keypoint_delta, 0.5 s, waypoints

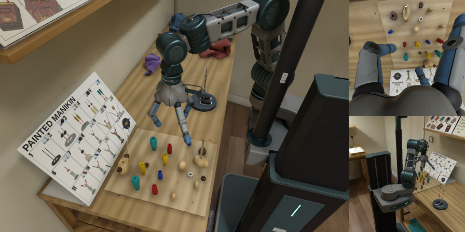R -10 542 566, -1 100 -1, -91 -1 -41, 76, tips 0 -47 158, 124 0 139, 0 48 158, -124 0 138. Base. Camera 758, 0 68 73, 100 0 0

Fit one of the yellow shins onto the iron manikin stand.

R483505470495500521506502485t500499500i500500500m500501500r500500501 B500500500
